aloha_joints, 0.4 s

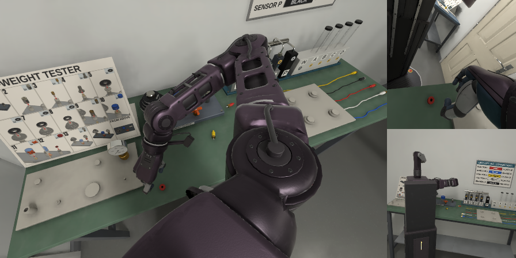R joints 80 64 -105 139 90 -46 -37, 269 -94 97, 1 1 -100, -26 96 0, 21, tips 13 16 90, 14 63 91, 5 36 62, -8 34 56, -18 32 50. Torso joints 744. Base. Head -50 56. Camera 96 -57 572, 36 -42 -83, -77 -64 0
[1.393, 1.109, -1.829, 2.431, 1.575, -0.806, -0.653, 0.25, 0.013, 0.016, 0.090, 0.014, 0.063, 0.091, 0.005, 0.036, 0.062, -0.008, 0.034, 0.056, -0.018, 0.032, 0.050, 0.744, 0.000, 0.000, 0.000, -0.872, 0.983]

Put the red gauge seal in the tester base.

[1.303, 1.065, -1.910, 2.336, 1.482, -0.720, -0.704, 0.26, 0.014, 0.016, 0.091, 0.013, 0.063, 0.091, 0.005, 0.036, 0.063, -0.008, 0.034, 0.056, -0.017, 0.032, 0.050, 0.742, 0.000, 0.000, 0.000, -0.871, 0.983]
